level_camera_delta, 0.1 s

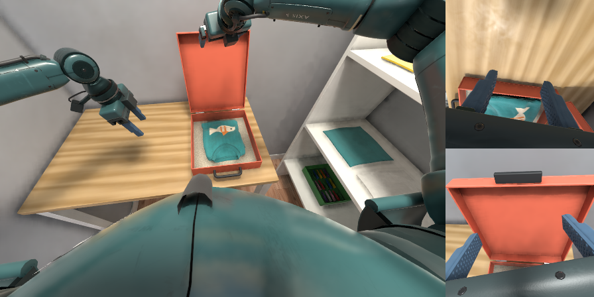R -9 167 565, -22 56 80, 94 -10 33, 110. L -281 354 368, 17 97 14, -15 -12 98, 60. Base. Camera 534, 0 80 60, 100 0 0

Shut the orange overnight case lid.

R492485520503510505500 L489500488498500501500 B500500500
